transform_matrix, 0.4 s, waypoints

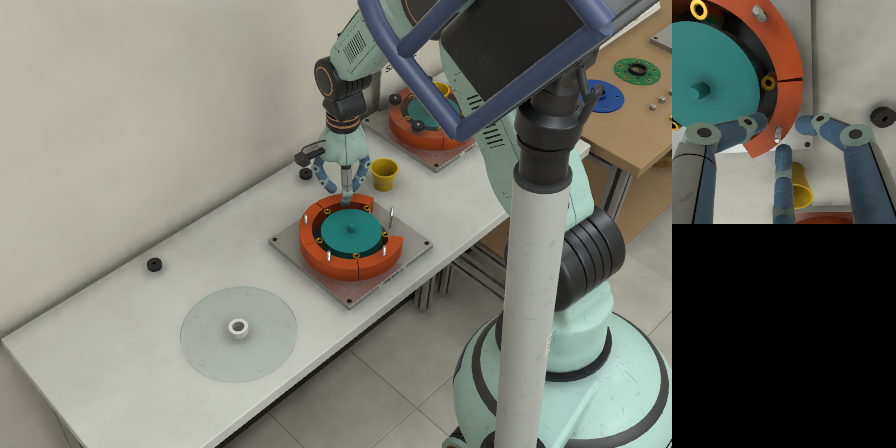R 433 -118 900, -4 3 -100, 70 -71 -5, 31, tips 0 -27 147, 18 10 145, -19 11 146. Base. Camera -211 755 1932, 42 -55 -72, -79 -61 1
matrix: 0.712 0.701 -0.044 0.433 0.702 -0.711 0.033 -0.118 -0.009 -0.054 -0.998 0.900; gripper: 0.031; thumb: 0.000 -0.027 0.147; index: 0.018 0.010 0.145; middle: -0.019 0.011 0.146
base: 0.000 0.000 0.000

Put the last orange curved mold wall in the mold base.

matrix: 0.712 0.701 -0.045 0.432 0.702 -0.711 0.033 -0.117 -0.009 -0.055 -0.998 0.929; gripper: 0.036; thumb: 0.000 -0.027 0.146; index: 0.023 0.013 0.146; middle: -0.022 0.013 0.147
